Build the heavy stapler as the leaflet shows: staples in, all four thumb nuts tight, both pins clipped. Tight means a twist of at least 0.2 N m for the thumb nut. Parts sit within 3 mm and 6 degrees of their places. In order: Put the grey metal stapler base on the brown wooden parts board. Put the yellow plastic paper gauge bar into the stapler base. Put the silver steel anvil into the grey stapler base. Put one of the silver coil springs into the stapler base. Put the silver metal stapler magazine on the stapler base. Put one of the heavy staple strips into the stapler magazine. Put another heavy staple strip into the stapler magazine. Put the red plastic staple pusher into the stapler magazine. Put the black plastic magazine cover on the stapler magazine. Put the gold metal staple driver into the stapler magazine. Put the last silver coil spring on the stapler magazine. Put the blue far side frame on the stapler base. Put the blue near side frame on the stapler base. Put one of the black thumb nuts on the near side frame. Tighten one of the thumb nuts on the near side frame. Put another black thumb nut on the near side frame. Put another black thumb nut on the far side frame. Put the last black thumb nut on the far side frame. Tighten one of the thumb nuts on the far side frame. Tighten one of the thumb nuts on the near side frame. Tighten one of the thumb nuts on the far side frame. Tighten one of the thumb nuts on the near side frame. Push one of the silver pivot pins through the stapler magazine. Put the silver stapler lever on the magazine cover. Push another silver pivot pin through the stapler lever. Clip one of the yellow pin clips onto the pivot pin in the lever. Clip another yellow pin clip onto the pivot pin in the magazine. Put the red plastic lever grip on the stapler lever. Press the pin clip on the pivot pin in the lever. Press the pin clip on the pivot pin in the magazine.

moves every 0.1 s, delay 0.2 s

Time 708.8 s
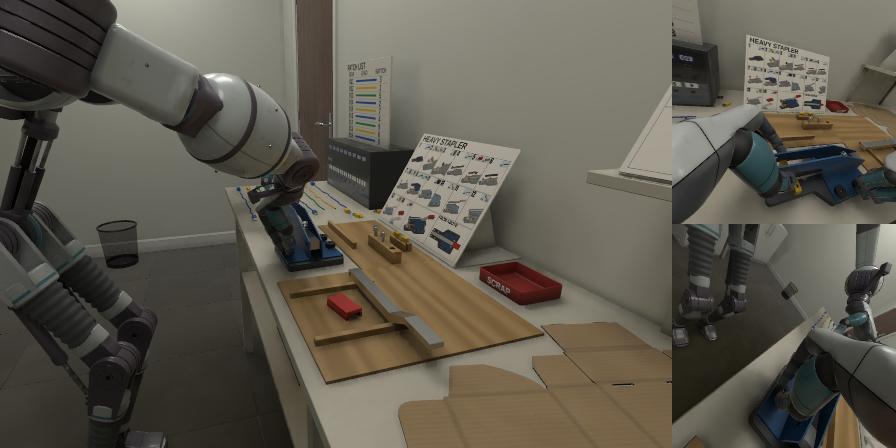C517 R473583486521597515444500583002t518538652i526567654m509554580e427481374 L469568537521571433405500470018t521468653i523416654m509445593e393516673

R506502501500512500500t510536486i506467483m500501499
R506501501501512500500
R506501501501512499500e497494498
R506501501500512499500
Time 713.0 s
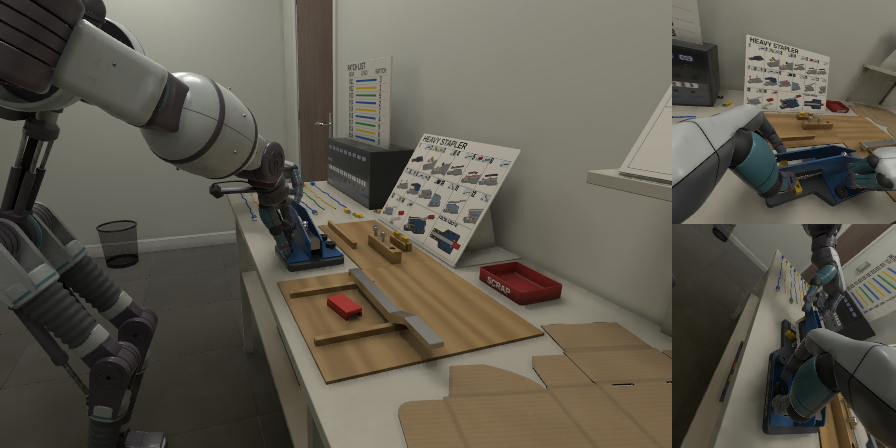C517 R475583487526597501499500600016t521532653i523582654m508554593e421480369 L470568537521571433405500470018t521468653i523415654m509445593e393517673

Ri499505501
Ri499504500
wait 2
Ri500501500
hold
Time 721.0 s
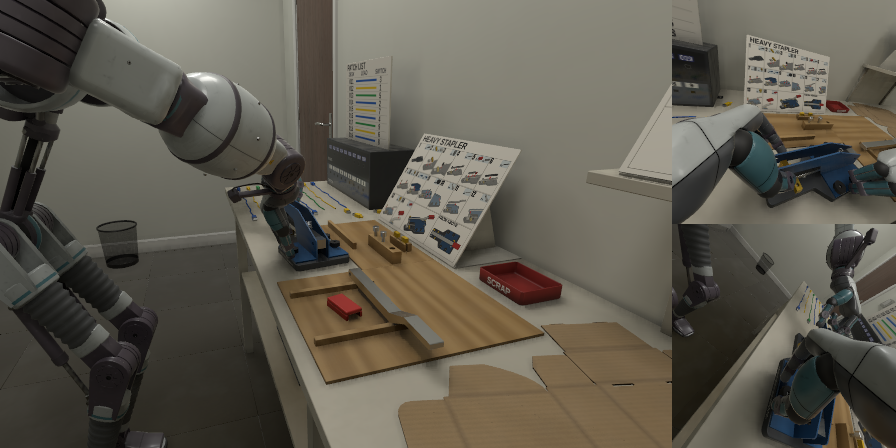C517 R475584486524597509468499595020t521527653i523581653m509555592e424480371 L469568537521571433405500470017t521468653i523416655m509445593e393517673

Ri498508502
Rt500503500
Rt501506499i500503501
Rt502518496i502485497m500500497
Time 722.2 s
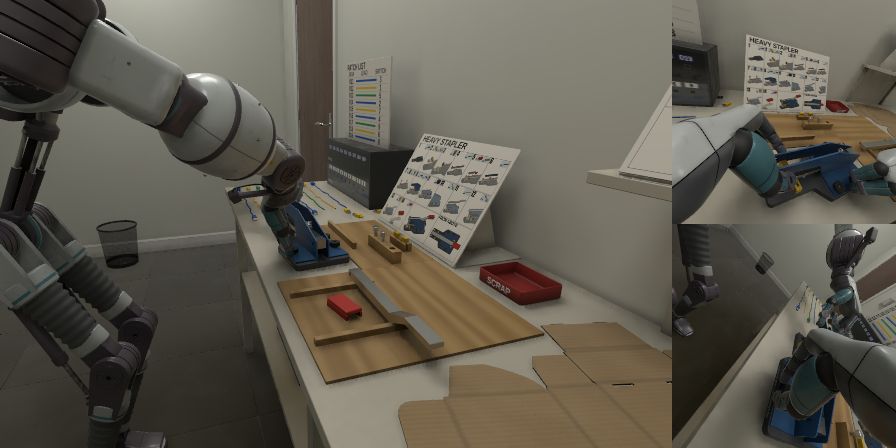C517 R475584486524597509468499595011t522534653i524578653m509554591e424480371 L469568537521571433405500470017t521468653i523416655m509445593e393517673

R503500500i499507501
R502500501m500500501
Rt500502500i498504500
Ri499503500
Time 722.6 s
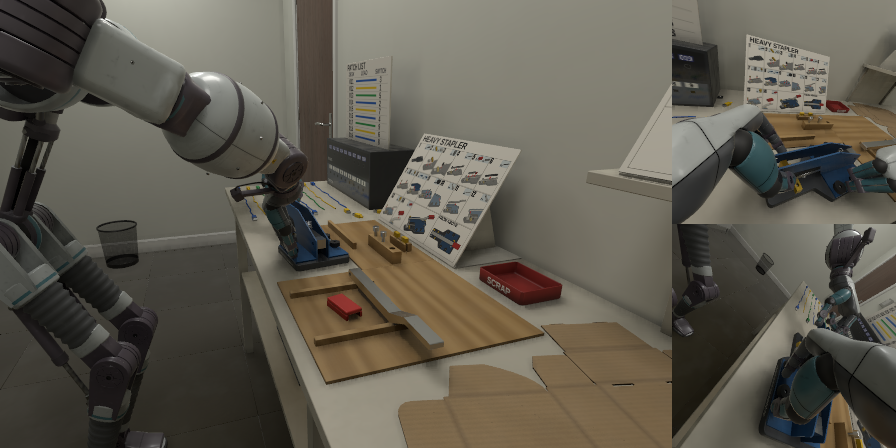C517 R476583487524597509468499595024t521528654i523589655m508555592e425480371 L470568537521571433405500470017t521468653i523416655m509445593e393517673

Ri499503500
Ri499503500
Ri499502500
hold
Ri499502500
Ri499502500
Ri499501500
hold
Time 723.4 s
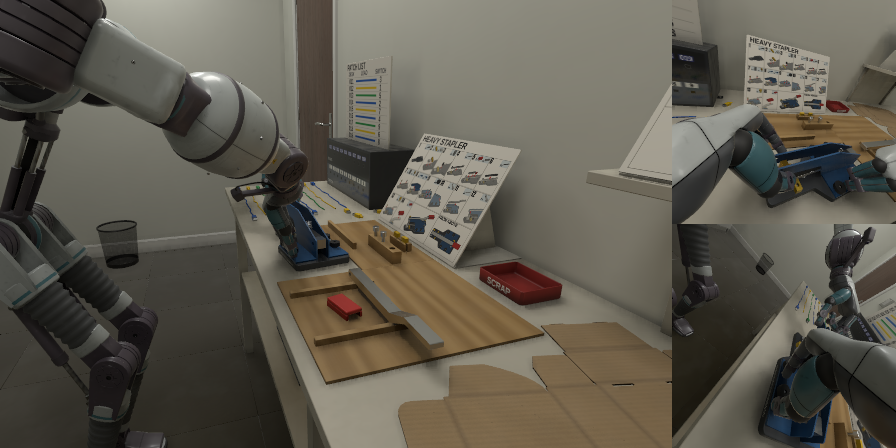C517 R476583487524597509468499595021t521530654i522588655m508555593e425480371 L470568537521571433405500470017t521468653i523416655m509445593e393517673

hold
R502500501i499501499
R503500500
R504500500i499501500
R504500500i499500500
R504500500i500499500
Ri500498500
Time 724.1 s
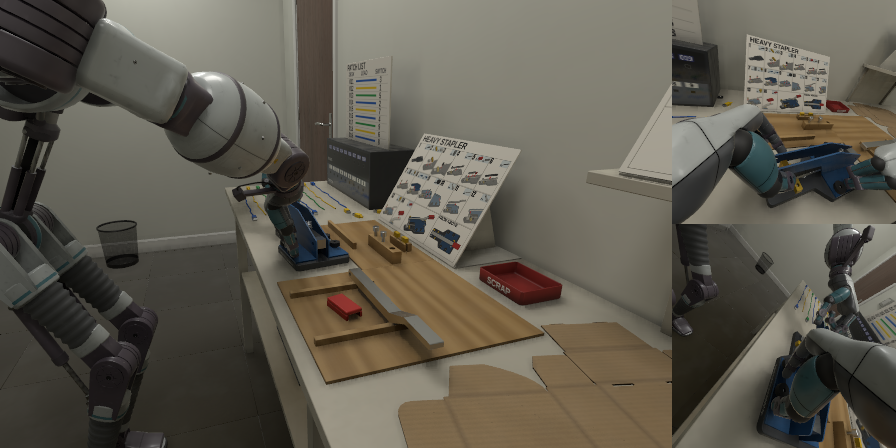C517 R477583487524597509468499595021t521530654i522588654m508555593e425480372 L470568537521571433405500470017t521468653i523416655m509445593e393517673

R501501500
hold
hold
hold
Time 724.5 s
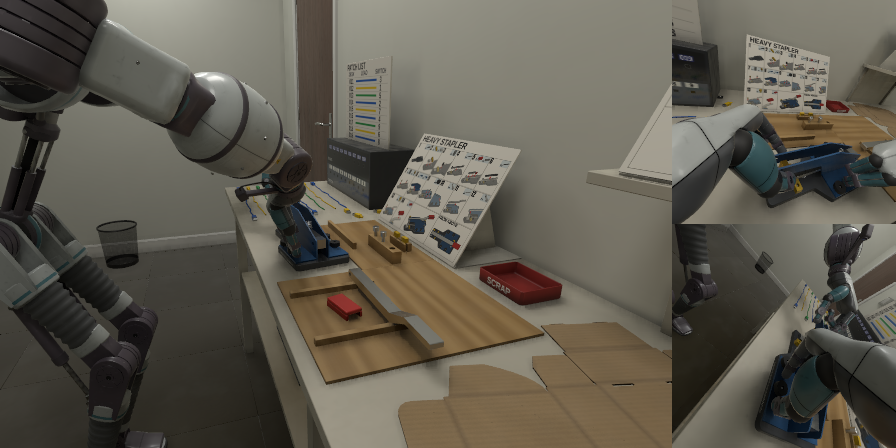C517 R478583487524597509468500595020t521530654i522587655m508555593e426481372 L470568537521571433405500470017t521468653i523416655m509445593e393517673

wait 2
Rt500500499
hold
R500500500t500502499i500499500
Rt500504500i501495500
hold
Ri501495500
Rt500503500i500495500
Rt500503500
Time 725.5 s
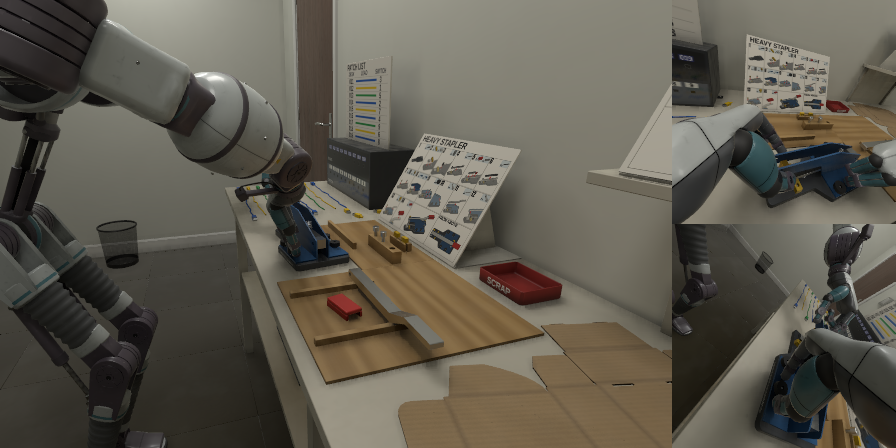C517 R478583487524597509468499595015t522533653i523582655m508555593e426481372 L470568537521571433405500470017t521468653i523416655m509445593e393517673

Rt500503500i500495500
Rt500498500i501495500
Ri501495500
Rt500504499i501495499
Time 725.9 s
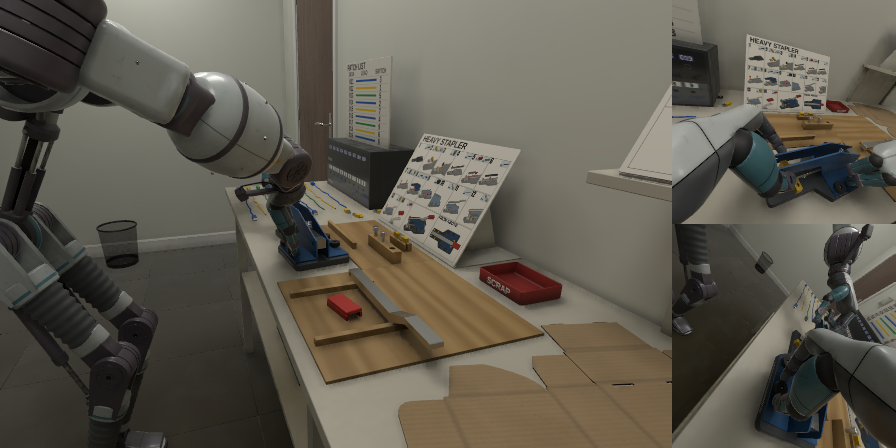C517 R478583487524597509468499595011t522535653i523578655m508555593e425481372 L470568537521571433405500470017t521468653i523416655m509445593e393517673

Rt502520495i503482494m500500497
Rt503532489i505471487m500499496
Rt504536487i507466484
Rt504536487i507466484m500500496
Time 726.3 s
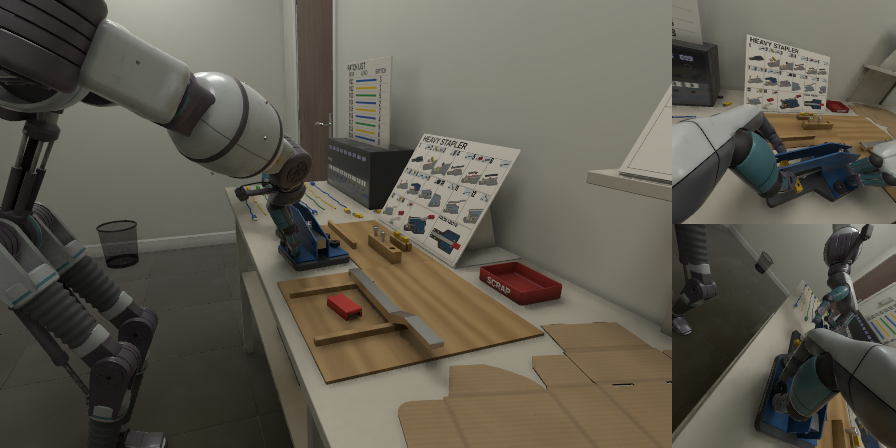C517 R478583487524597509468499595008t522536653i524575655m508555592e426481372 L470568537521571433405500470017t521468653i523416655m509445593e393517673

Rm500500496
Rm500500496
Rm500500496
hold
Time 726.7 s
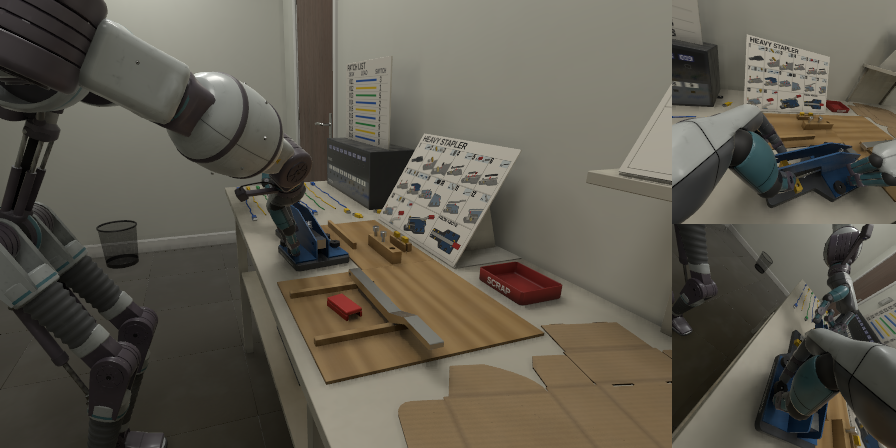C517 R478583487524597509468499595007t522537653i524575654m508554587e426481372 L470568537521571433405500470017t521468653i523416655m509445593e393517673

Rm500500496
hold
Rm500500496
hold
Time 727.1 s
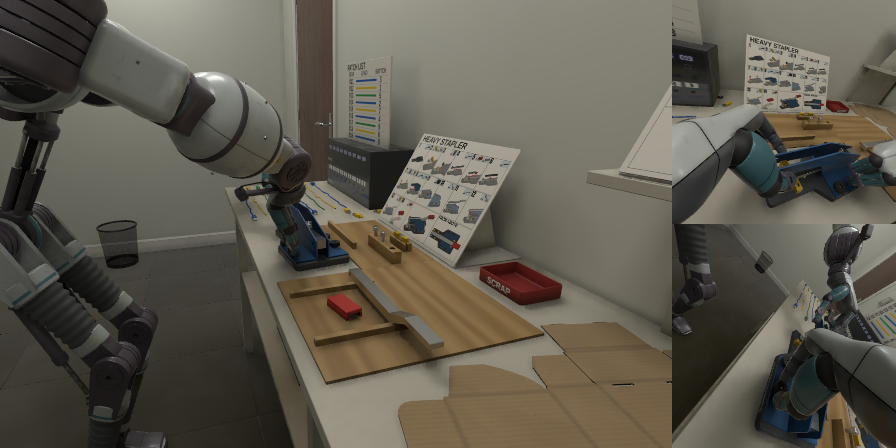C517 R478583487524597509468500595007t522537653i524575654m509554582e426481372 L470568537521571433405500470017t521468653i523416655m509445593e393517673

hold
R500501500500502500500m500502499
R500501500500504500500
R500500500500506500500
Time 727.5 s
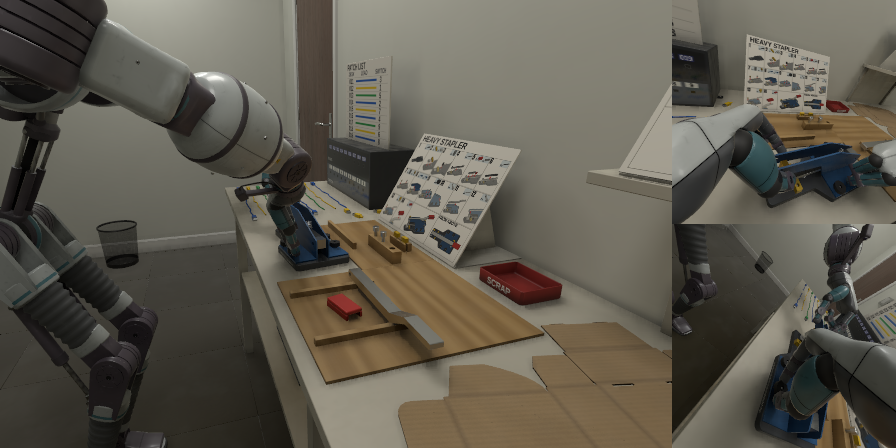C517 R478583487524597509469500595007t522537653i524575654m509554579e426481372 L470568537521571433405500470017t521468653i523416655m509445593e393517673

R500500500500506500500
hold
hold
Rt504529489i505472488m500500499
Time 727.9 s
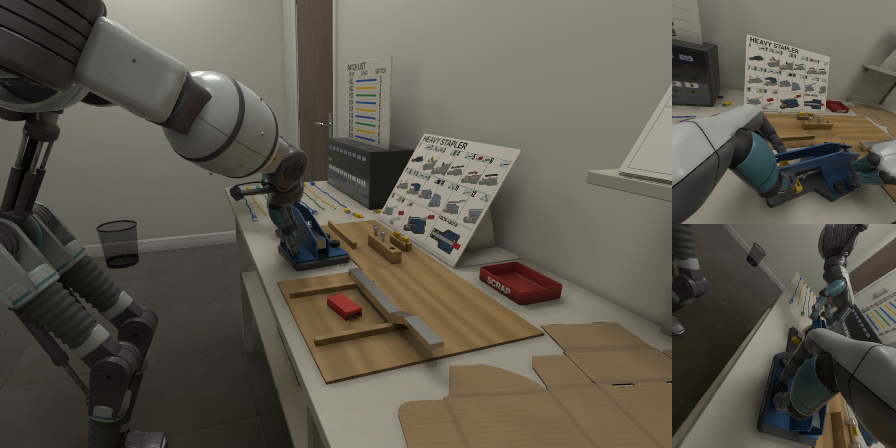C517 R478583487525597507476500597008t520537653i524574654m509556579e425480372 L470568537521571433405500470017t521468653i523416655m509445593e393517673

Rt504523493i504478492m500500498
Rt503518495i501483494
Rt504523493i499478491m501500500
Rt505525492i502476491m500500501
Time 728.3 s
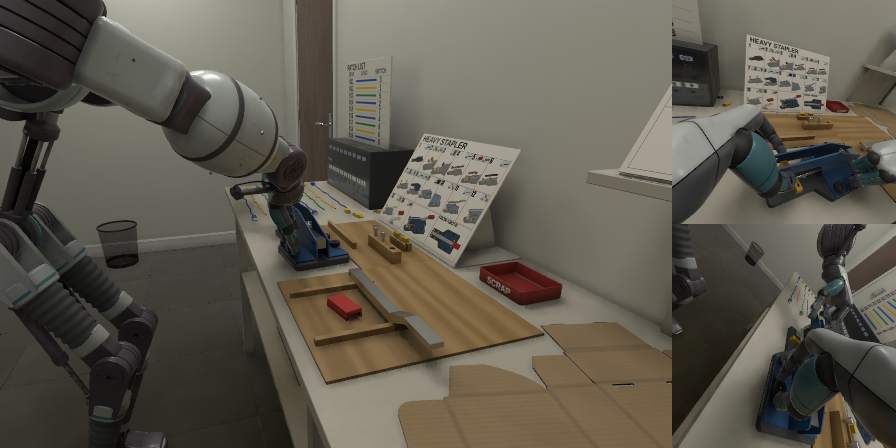C517 R478583487525597507476499597008t520537653i528575655m509556577e425480371 L470568537521571433405500470017t521468653i523416655m509445593e393517673

Rt507529490i505473489
hold
Rt506531489i502471487
R498503499499501500500t506534487i496469485
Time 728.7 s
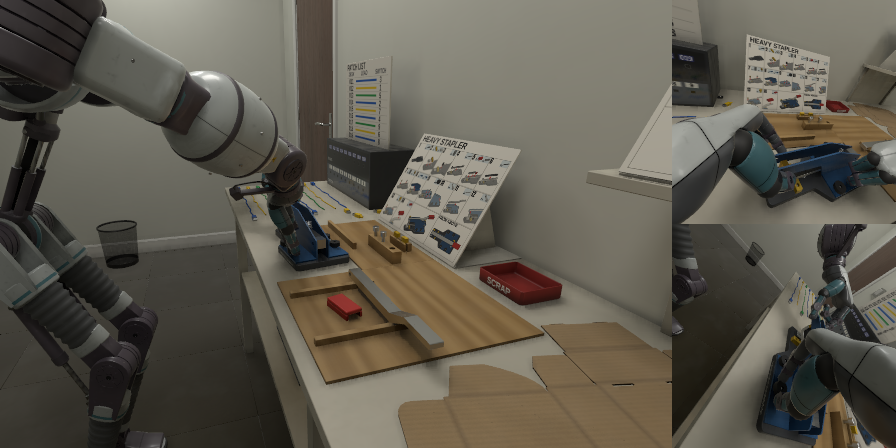C517 R478583487525597507476499597008t521537653i531574655m509556578e425480371 L470568537521571433405500470017t521468653i523416655m509445593e393517673

R497503498499503500500t509536485i495469484
R499502499499505500500t512536485e500495501
R502501499500506500500i503469485
R502502500500505500500t515535486i505469486
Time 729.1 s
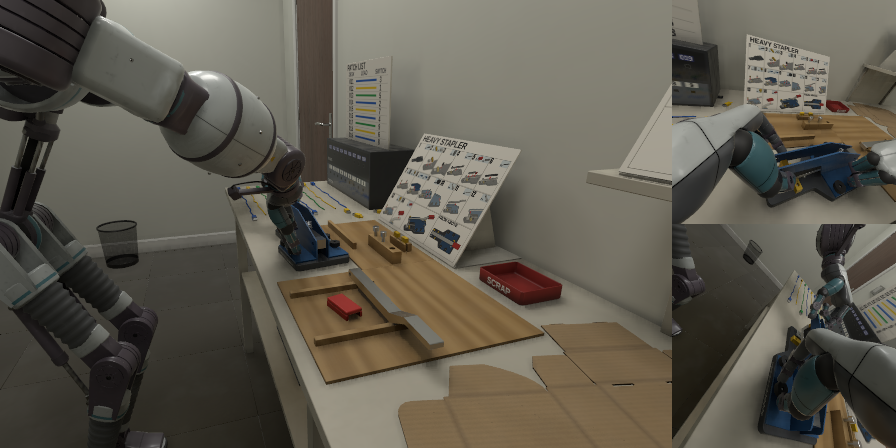C517 R478583487525597506479499598003t516540652i526571654m509556578e425480371 L469568537521571433405500470018t521468653i523416655m509445593e393517673

R501505498500503500500t506526490
Rt505527489i505473487m500500501
hold
hold
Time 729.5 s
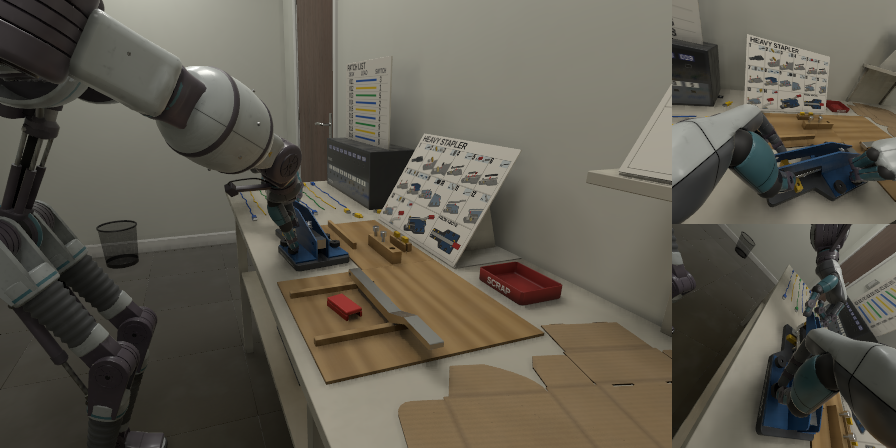C517 R478582488526596505484499599000t520547651i525566652m509556578e424478371 L469569538521571433405500470017t521468653i523416655m509445593e393516673

hold
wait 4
R500503497t505526489
R500499497t504520493i503481491m500499502
R500497497t503502499i500499498m500496505
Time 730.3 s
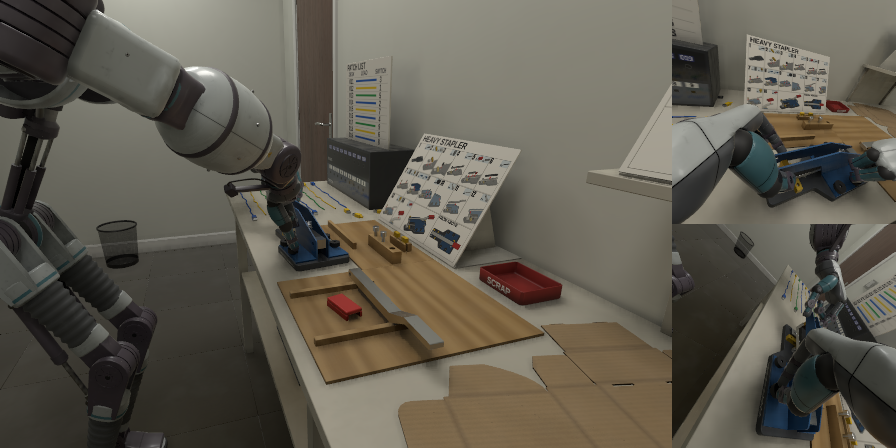C517 R478582488526596506484499599000t520547651i526566652m509556579e424478371 L469568537521571433405500470017t521468653i523416655m509445593e393516673

R500496498499501500500t502485503i498515502m500499511
R500496498t502481503i498519502m500499507
Ri497519502m500500505
R500500500t500492501i499509501m500500503
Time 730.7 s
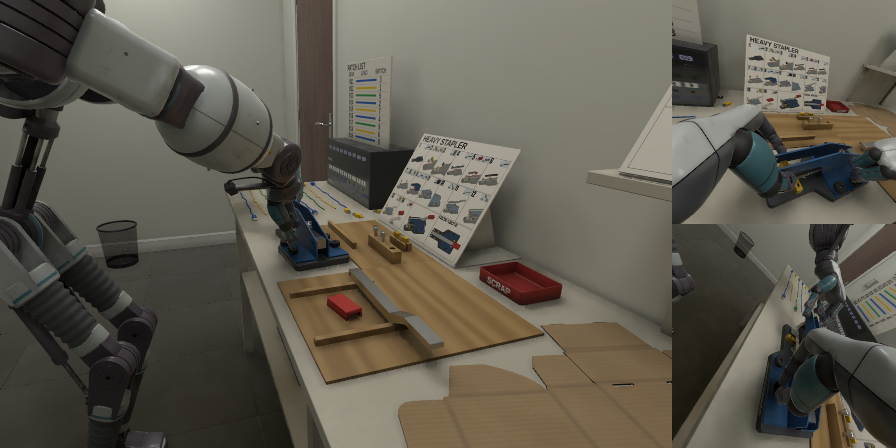C517 R478581487526597505485499599001t522542652i524573653m509554586e423478371 L470568537521571433405500470017t521468653i523416655m509445593e393516673

Rt500499500i500501500
Rm500500503
Rm500501503
hold
